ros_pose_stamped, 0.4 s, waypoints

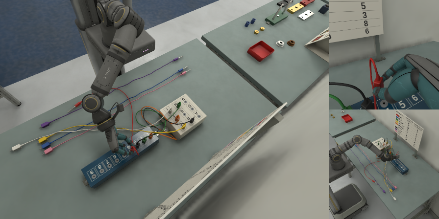R 622 -266 99, 54 51 -67, 70 -71 3, 5, tips 13 27 104, 13 52 105, 5 38 53. Base. Camera 804 -329 747, -33 36 -87, 62 78 10
pose: {position: {x: 0.6223, y: -0.2659, z: 0.0986}, orientation: {x: -0.843, y: -0.353, z: -0.381, w: 0.144}}
gripper: {position: 0.0049}
thumb: {thumb_x: 0.0127, thumb_y: 0.0274, thumb_z: 0.1037}
index: {index_x: 0.0129, index_y: 0.0522, index_z: 0.1050}
middle: {middle_x: 0.0054, middle_y: 0.0375, middle_z: 0.0527}
base: {forward: 0.0000, left: 0.0000, turn_left: 0.000}

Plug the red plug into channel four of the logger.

pose: {position: {x: 0.6247, y: -0.2649, z: 0.0892}, orientation: {x: -0.825, y: -0.393, z: -0.376, w: 0.151}}
gripper: {position: 0.0000}
thumb: {thumb_x: 0.0136, thumb_y: 0.0347, thumb_z: 0.1017}
index: {index_x: 0.0137, index_y: 0.0452, index_z: 0.1028}
middle: {middle_x: 0.0054, middle_y: 0.0376, middle_z: 0.0527}
base: {forward: 0.0000, left: -0.0002, turn_left: 0.000}
